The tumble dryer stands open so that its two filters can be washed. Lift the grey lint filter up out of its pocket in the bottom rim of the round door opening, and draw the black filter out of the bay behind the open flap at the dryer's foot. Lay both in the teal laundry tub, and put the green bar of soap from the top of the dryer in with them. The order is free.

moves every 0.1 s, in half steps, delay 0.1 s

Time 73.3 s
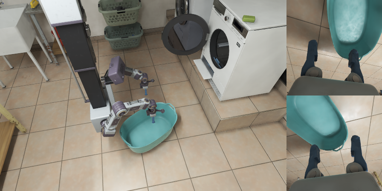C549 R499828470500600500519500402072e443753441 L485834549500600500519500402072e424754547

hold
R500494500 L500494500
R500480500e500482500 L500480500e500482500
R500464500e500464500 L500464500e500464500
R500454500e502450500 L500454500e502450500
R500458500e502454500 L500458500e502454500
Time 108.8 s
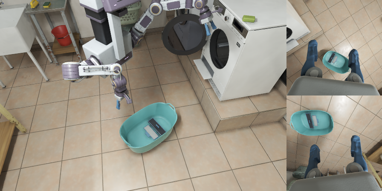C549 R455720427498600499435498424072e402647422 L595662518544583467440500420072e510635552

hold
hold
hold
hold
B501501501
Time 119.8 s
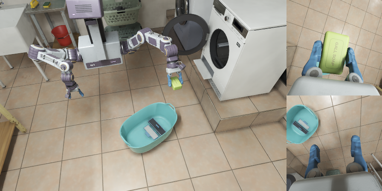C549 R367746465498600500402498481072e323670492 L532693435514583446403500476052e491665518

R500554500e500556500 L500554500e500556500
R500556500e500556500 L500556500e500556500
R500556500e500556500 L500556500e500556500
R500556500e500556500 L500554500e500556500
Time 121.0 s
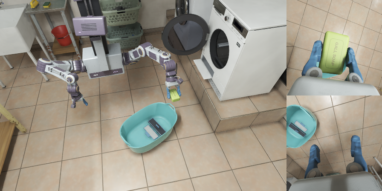C549 R367772465498600500402498481072e323696492 L532719435514583446403500476052e491692518

R500516498
L500506500
hold
hold
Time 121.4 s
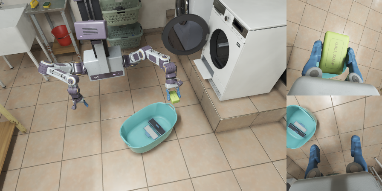C549 R367775465498600500402498481072e323701493 L532722435514583446403500476052e491697518

hold
R500508500 L500506500e500506500
R500518500e500516500 L500516500e500516500
R500530500e500530500 L500530500e500530500
R500542500e500542500 L500542500e500544500
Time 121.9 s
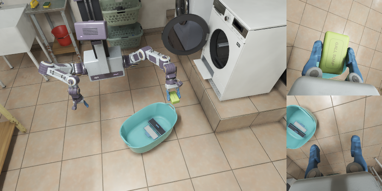C549 R367777465498600500402498481072e323703493 L532725435514583446403500476052e491699518

R500554500e500554498 L500554500e500552500
R500566500e500560496 L500566500e498554502
R500568500e500562496 L500568500e498556502
R500568500e500562496 L500566500e498556502
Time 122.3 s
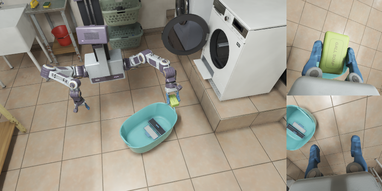C549 R367787465498600500402498480072e323711493 L532734435514583446403500476052e491707518

R500564500e500560498 L500562502e500558500
R500562500e500558498 L500560502e500558500
R500558500e500556500 L500556500e500558500
R500558500e500556500 L500556500e500556500
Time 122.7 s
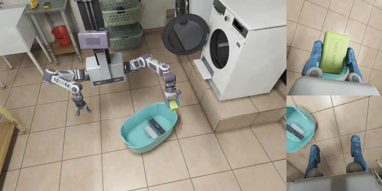C549 R367795465498600500402498481072e323718492 L532743435514583446403501475052e491714518

R500554500e500556500 L500554500e500556502
R500556500e500558500 L500556500e500556502
R500556500e500558500 L500554500e500558500
R500558500e500558500 L500558500e500558500
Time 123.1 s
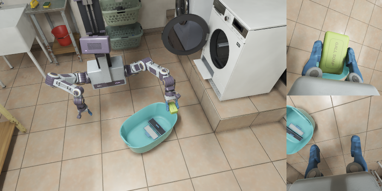C549 R367804465498600500402498480072e323727492 L532751435514583446403500476052e491722518

R500556500e500556502 L500554500e500558500
R500558500e500558500 L500558500e500558500
R500558500e500558500 L500558500e500558500
R500558500e500558500 L500558500e500558500
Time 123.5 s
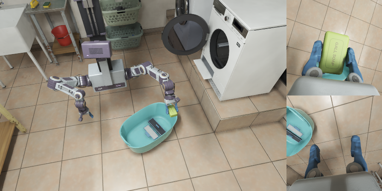C549 R367814465498600500402498481072e323739492 L532762435514583446403500476052e491734518

R502558500e500558500 L500558500e500558500
R502556500e500558500 L500556500e500558500
R500556500e500558500 L500554500e500558500
R500556500e500558500 L500556500e500558500
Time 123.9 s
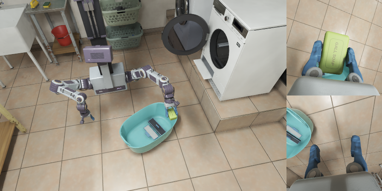C549 R367822465498600500402498481072e323745492 L532770435514583446403500476052e491741518

R500554500e500556502 L500554500e502558500
R500548500e500554504 L500546500e502560500
R500536500e501542506 L500534500e502550498
R500522498e500528504 L500520500e502534498
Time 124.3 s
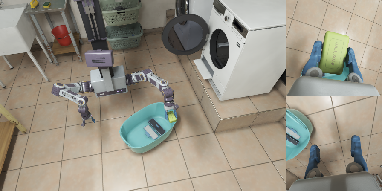C549 R367831465498600500402498481072e323756493 L532778435514583446403500476052e491752518

hold
hold
hold
hold
L477538516500506500500
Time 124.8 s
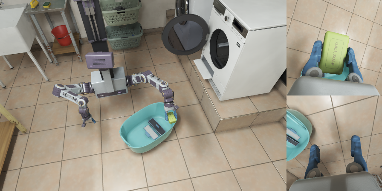C549 R367832465498600500402498481072e323758493 L532779435514583446403500476052e491754518

L455574534500512500500
L434604552500518500500
L425614563500520502500
L423616565502520502500
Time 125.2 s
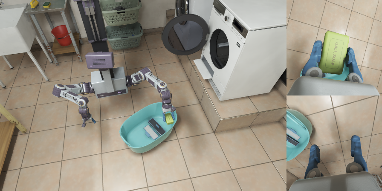C549 R367832465498600500402498481072e323758493 L527788438512582444402501481052e486748522

L423618565502520502500
L423620563502520502500
L423620563502520502500
L423620563502520502500
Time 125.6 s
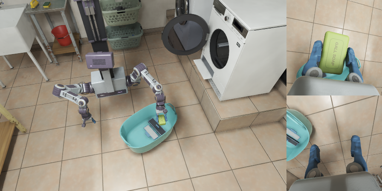C549 R367832465498600500402498481072e323758493 L515806448505582443400501491052e478742527

L423618563502520500500
L423618561502520500500
L423618561502520500500
L423620561502520500500
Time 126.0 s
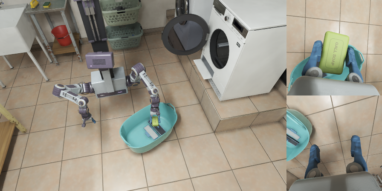C549 R367832465498600500402498481072e323758493 L503825457499582443400500502052e474742526

L423618561502520502500
L423618563502520502500
L423618563502520502500
L423618563500520500500
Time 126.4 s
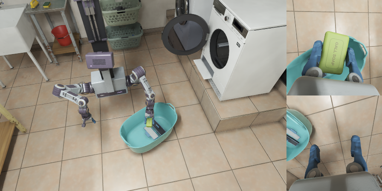C549 R367832465498600500402498481072e323758493 L490844466493583444401500513052e476746520

L423618561500520500500
L425618561500520500500
L427618559502520500500
L430620554502520500500
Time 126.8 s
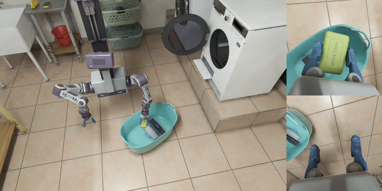C549 R367832465498600500402498481072e323758493 L477865477486583446403500525052e483762506

L438624548502520500500
L445630539500516502500
L454634530
L466638519
